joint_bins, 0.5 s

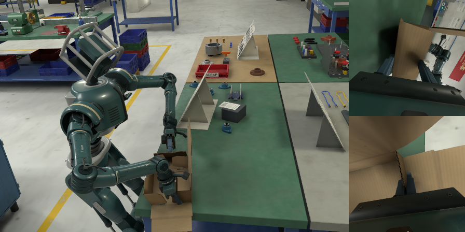R joints 68 65 -87 111 -114 62 -141, 459 -280 17, 29 10 -95, 21 -98 -4, 2. L joints 73 47 -113 119 -76 -3 -132, 364 -11 64, 19 -91 -37, 8 -36 93, 62. Torso joints 367. Base. Camera 748 -1329 986, -23 86 -46, 97 21 -8

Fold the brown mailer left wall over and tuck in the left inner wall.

129 127 127 130 124 131 130 0 196 97 65 136 189 100 113 149 126 128 128 128
